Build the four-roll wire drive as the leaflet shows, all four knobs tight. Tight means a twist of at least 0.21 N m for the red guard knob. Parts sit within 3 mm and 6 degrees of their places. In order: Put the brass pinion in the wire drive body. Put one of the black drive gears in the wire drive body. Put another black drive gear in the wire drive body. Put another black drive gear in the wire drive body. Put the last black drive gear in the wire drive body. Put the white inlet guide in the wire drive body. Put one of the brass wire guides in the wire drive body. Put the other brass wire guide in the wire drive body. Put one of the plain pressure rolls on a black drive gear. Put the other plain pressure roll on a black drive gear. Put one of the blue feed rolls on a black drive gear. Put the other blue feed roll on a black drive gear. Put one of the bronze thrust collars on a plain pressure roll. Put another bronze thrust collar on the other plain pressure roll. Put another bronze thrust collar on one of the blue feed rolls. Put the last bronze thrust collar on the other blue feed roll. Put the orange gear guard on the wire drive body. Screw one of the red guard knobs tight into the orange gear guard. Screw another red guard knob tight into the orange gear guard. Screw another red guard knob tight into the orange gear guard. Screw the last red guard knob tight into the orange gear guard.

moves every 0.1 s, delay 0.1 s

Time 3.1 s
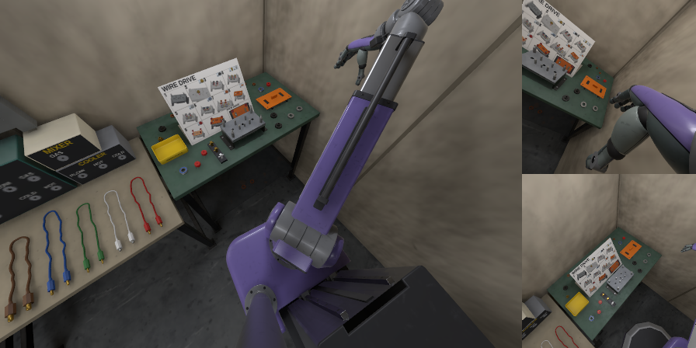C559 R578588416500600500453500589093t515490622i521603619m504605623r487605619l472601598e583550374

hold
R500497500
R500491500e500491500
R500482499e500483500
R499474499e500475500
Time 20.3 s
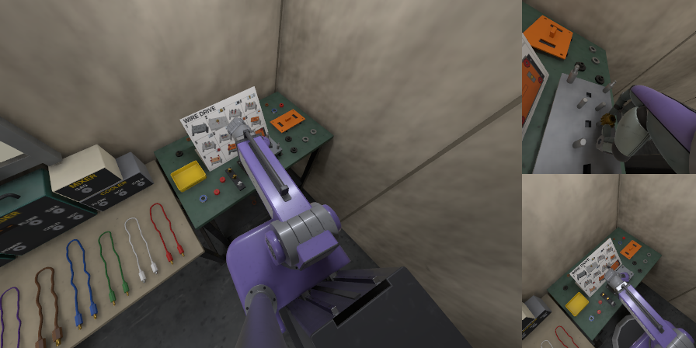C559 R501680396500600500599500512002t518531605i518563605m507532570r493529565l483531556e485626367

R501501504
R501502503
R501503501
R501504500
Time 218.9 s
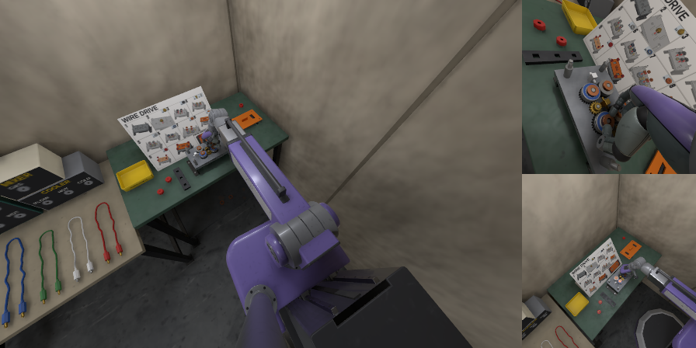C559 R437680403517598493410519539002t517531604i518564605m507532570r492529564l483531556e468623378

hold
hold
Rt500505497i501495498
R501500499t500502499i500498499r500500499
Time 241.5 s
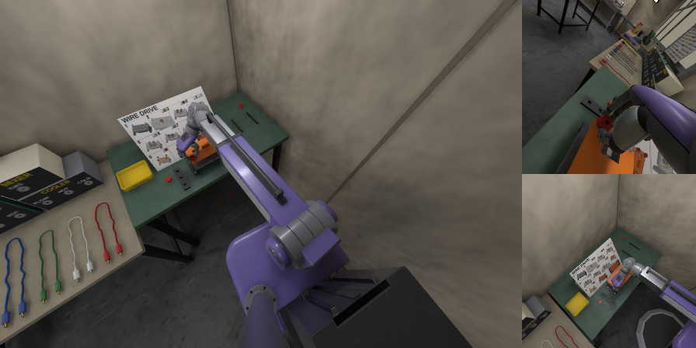C559 R416669380500600500420500441021t516530622i524567622m506565623r492529564l483531556e451618379

R501504500
R501503500
hold
hold
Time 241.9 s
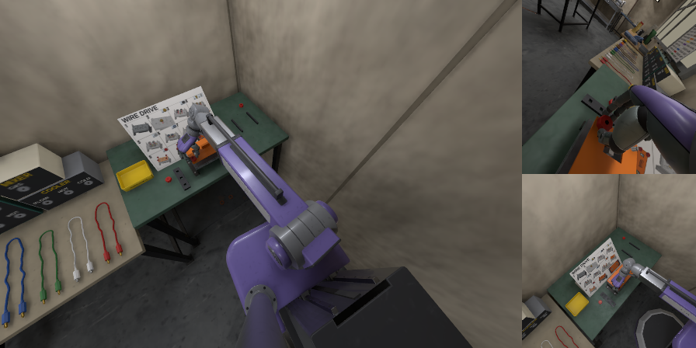C559 R416671380500600500420500441021t516529622i524566622m506565623r492529564l483531556e451619379

R501500499500501500500t500519493i498490498m500490496
R501500499500503500500t500521492
R501500500500504500500
R501500500500506500500t502522492i499490498
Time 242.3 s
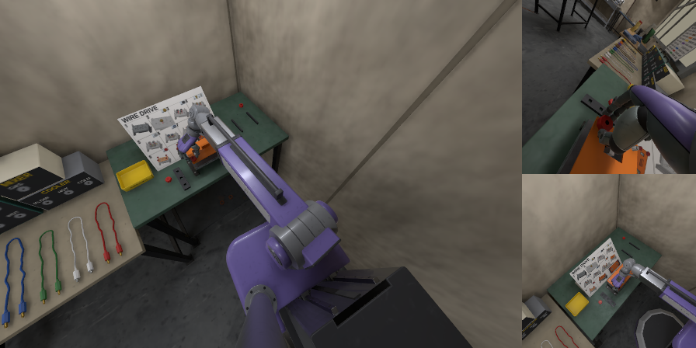C559 R416671380500600500418500443021t515530622i523566623m506565623r492529564l483531556e452619379

R501500500500516500500
R501500500500529500500
R502500499500545500500
R502500499500556500500
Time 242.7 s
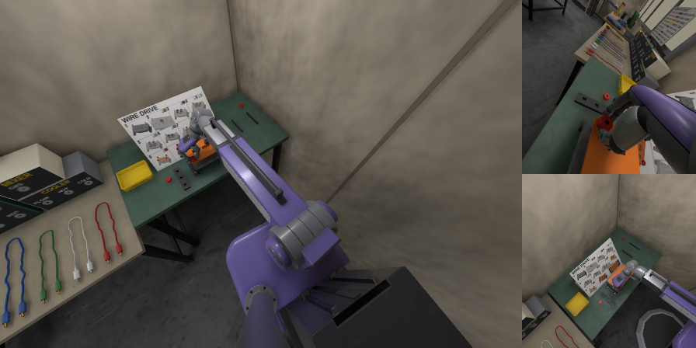C559 R416671380501600499403501475021t515529622i524566623m506565623r492529564l483531556e457619371

R502501499501561500500
R502501499501562500500
R502500499501562500500
R501500499501560500500
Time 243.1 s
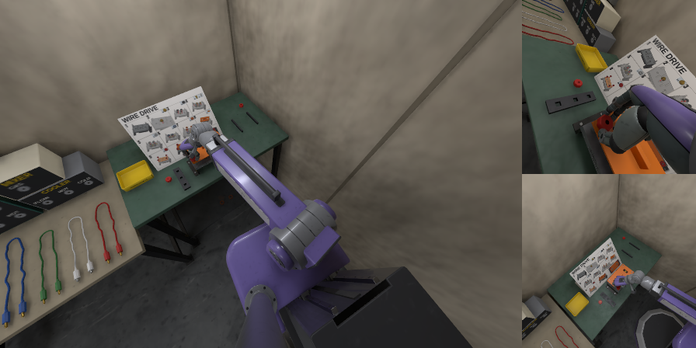C559 R416671380501600498416502554021t514530622i524566623m506565623r492529564l483531556e459619351

R501501499501558500500
R501501499502559500500
R501501499501561499500t503520492i498488497m500489496
R501500500501563499500
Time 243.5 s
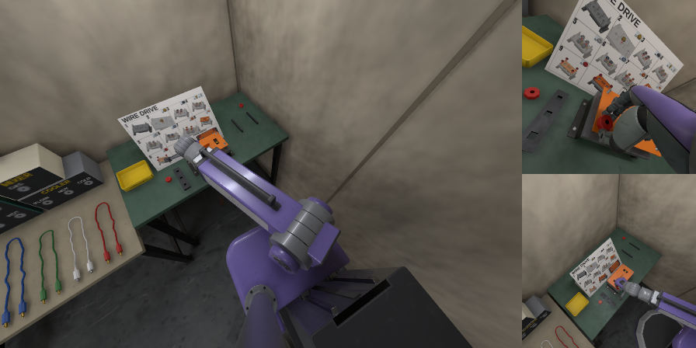C559 R416671379499600499478501598021t515530622i524567623m506565623r492529564l483531556e447619339

R501500500501564499500
R501500500501564499500
R500501500500563499500
R500500500499563499500
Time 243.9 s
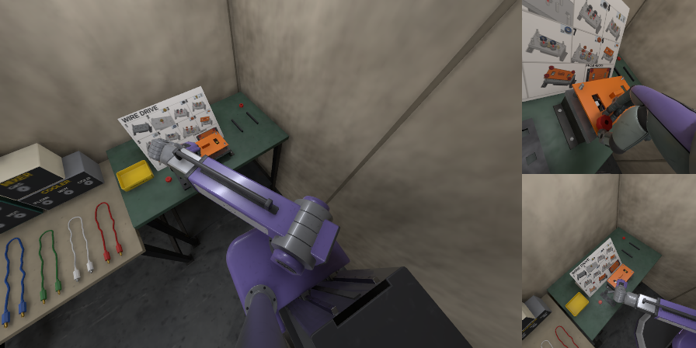C559 R416671379499600500567501575021t515529622i524566623m506564623r492529564l483531556e425619342

R500500500499557499500
R501500500499547498500
R501500500500529499500
R501500500500514499500
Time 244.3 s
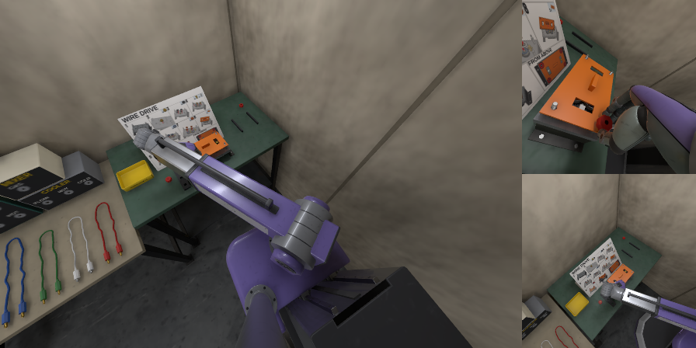C559 R416671379500600500595500531021t515529622i524566623m506564623r492529564l483531556e412620353

Rt504522492i498489497
hold
hold
R508500503499500500500t502515495i499493498m500494498
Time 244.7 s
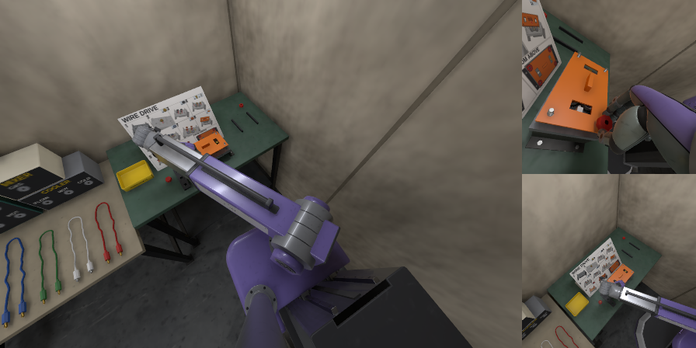C559 R416671379500600500596500528021t515529622i523566623m506564622r492529564l483531556e412620354

R513501507t500503499i500498500m500499500r500500499
R512501512499497500500t500501500i500501500m500501500r500500501
R509501515500494500500t501504499i500504501m500504501r499500500
R509501516500491500500i500504501r500500499
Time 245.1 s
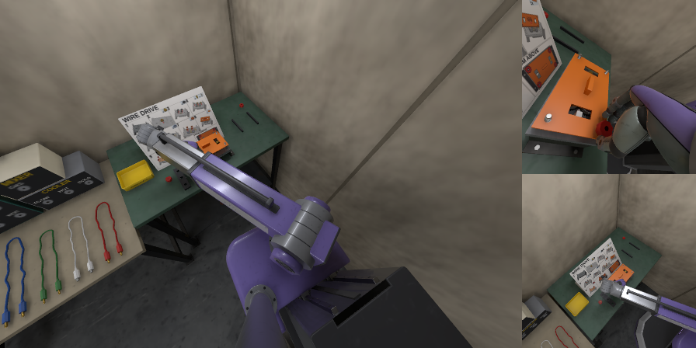C559 R419671383500600499595501532033t513517623i523565623m506564622r492529565l483531557e415619357

R512501515500490500500t502510498i500503500m500503500r500500499
R515501509500488500500i500503500m500503500
R516500502501485500500t498512498i500501500
R513499495501481500500t496509498
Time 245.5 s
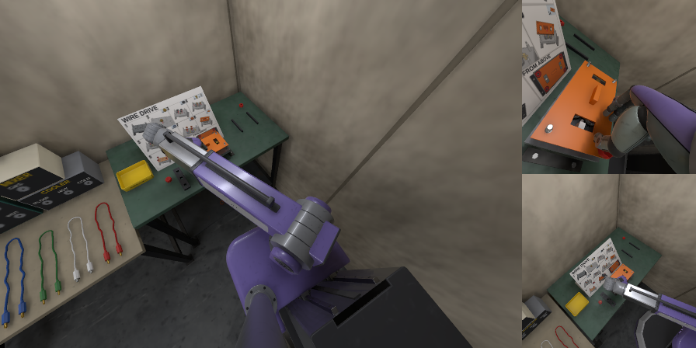C559 R423672387499600499589501546029t519524622i523569623m506568623r492529565l483531557e421620356

R510498491500479500500t494506499
R504499488500479500500
R498500487501479500500t494497501
R491500489501479500500t496494501
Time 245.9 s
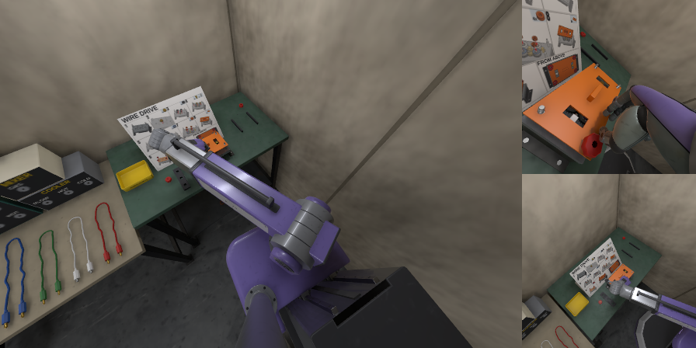C559 R424672383500600499573501568020t513534620i523569623m506568623r492529565l483531557e427620348

R487500492500480500500t498492502
R483500497500480500500t501490502
R482500501500480501500t503490502
R482500508500479501500t507492502
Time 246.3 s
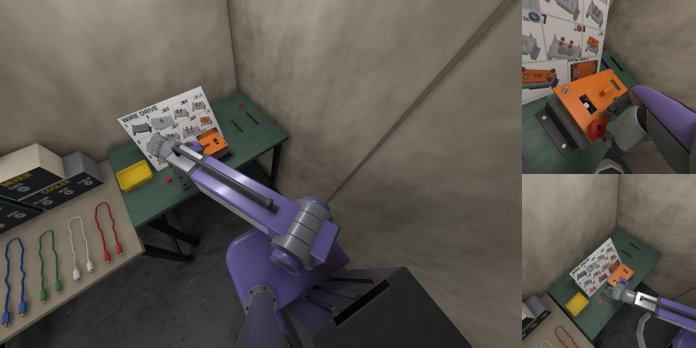C559 R418672382500600499549501587031t506522621i523569623m506568623r492529565l483531557e428620343

R485500513500480501500t511496501
R490500517501480501500t511502501
R496499517501480501500t509507500
R502499516500479501500t505510499
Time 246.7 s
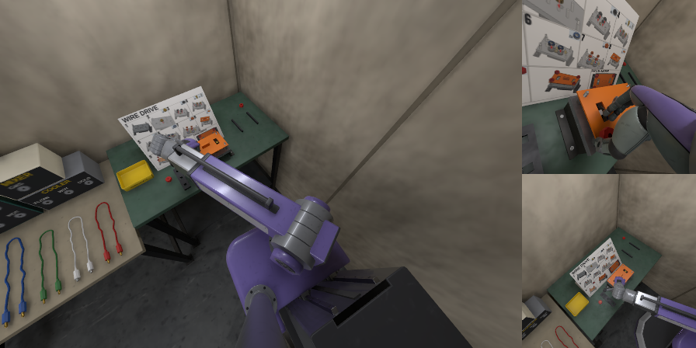C559 R414672386500600499527501596037t518516623i523569623m506568623r492529565l483531557e431620345

R507499513500480501500t501511498
R511499508501480501500t498511498
R513499502501480500500t495509498
R512500496500479500500
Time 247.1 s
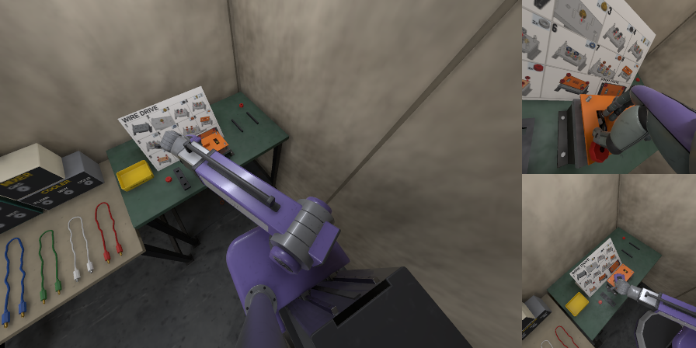C559 R417672390500600499497501600020t523533620i523569623m506568623r492529565l483531557e440619347

R510500491500479501500t492498500
R506500486500479501500t491494502
R501500483500479501500t492490503
R494501483500480500500t495487504
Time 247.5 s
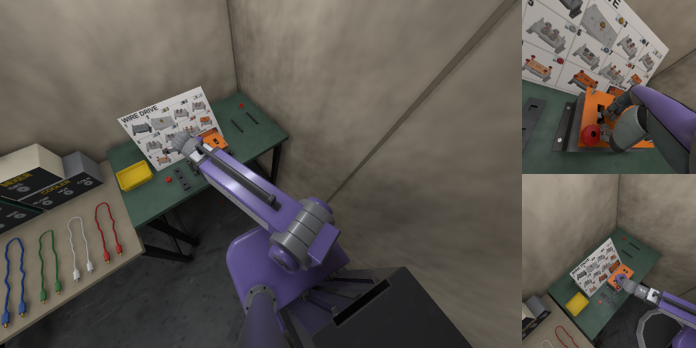C559 R418671386500600499473501596017t512536618i523569623m506568623r492529565l483531557e449619344

R489501484500480500500t499485504
R484500488500480501500t504487503
R481499493500479501500t508492502
R482499500500480501500t510498501
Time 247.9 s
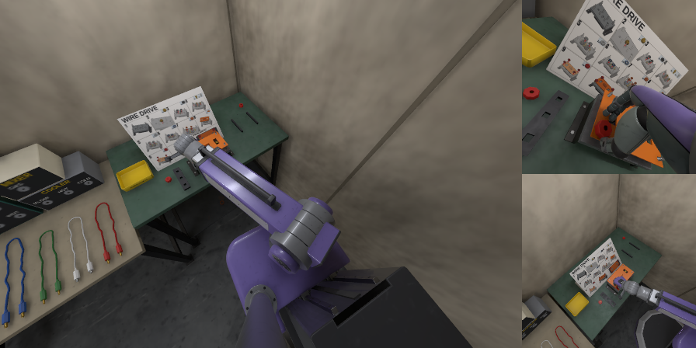C559 R413672381500600500448500585037t508516623i523569623m506568623r492529565l483531557e449620344

R484500506500480501500t509504500
R489500510500480501500t507509499
R494500512499480501500t503512498
R500499513499480501500t499514498
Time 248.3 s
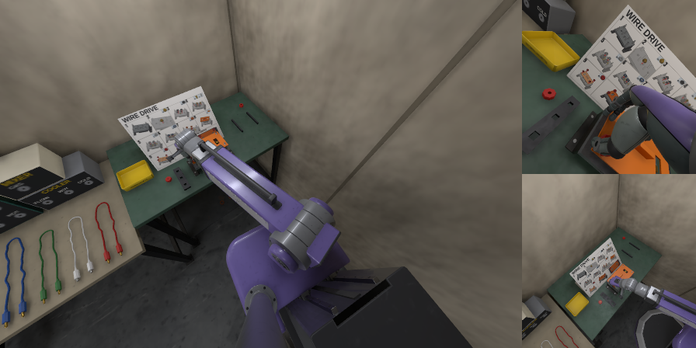C559 R407672384500600499425501566034t523519622i523569623m506568623r492529565l483531557e449620351

R506499513500479501500t496513498
R512500509500479501500t494508498
R515500503500479501500t492501499
R516500495500480500500t490495501
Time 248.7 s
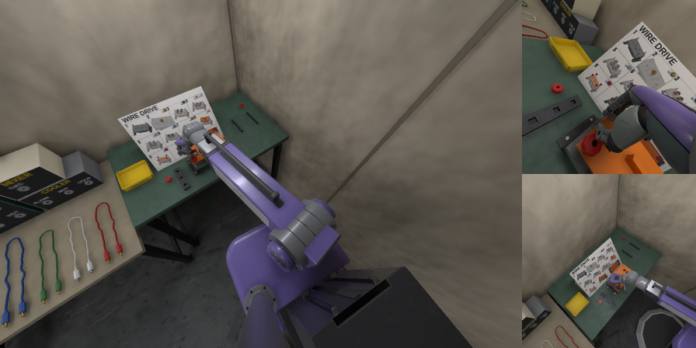C559 R411672386500600500410500543017t519537618i523569623m506568623r492529565l483531557e454620359

R516501489500479500500t491491502
R512501483499479500500t494488503
R508500480499480500500t499486504
R501500478499480500500t503488504
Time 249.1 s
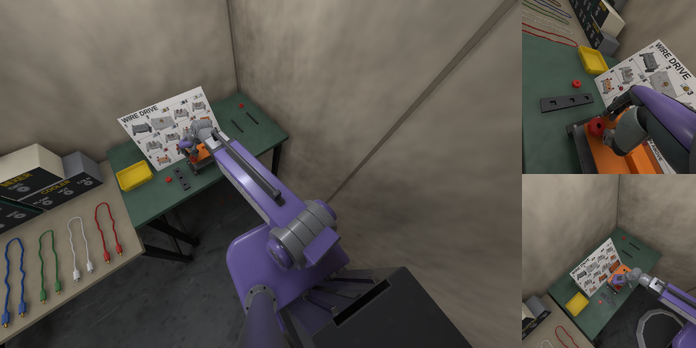C559 R414672381500600500402500520027t506527620i523569623m506568623r492529565l483531557e458620360

R495499478500480500500t507493502
R489499483500480500500t509499501
R486499488499480501500t509504500
R485500496499480501500t505507500
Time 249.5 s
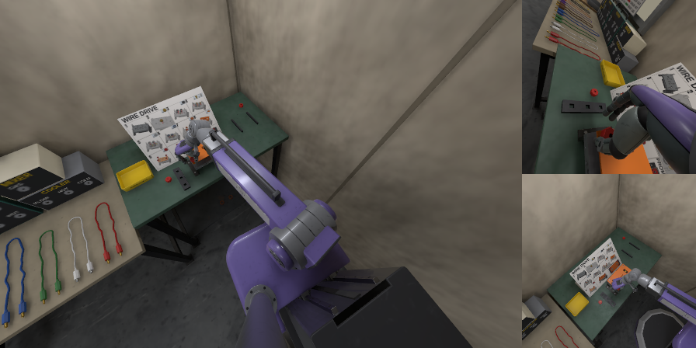C559 R410672375500600500400500493037t516516623i523569623m506568623r492529565l483531557e455620362

R485500502499480500500t502509499
R488500508500479500500t499507499
R492499513500480500500t496506499
R500500518500481501500t493504499
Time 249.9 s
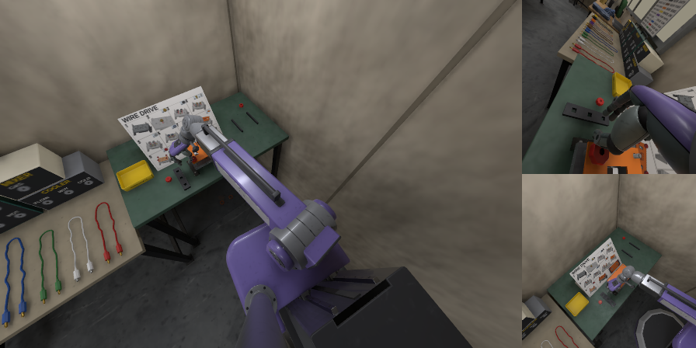C559 R405672376500600500406500466025t520528621i523569623m506568623r492529565l483531557e447620371

R507500519499482500500t494500500
R517500515499485500500t495496500
R522499508500488500500t497496500
R526499500500491500500t500497501m500502500r500500503l500500505
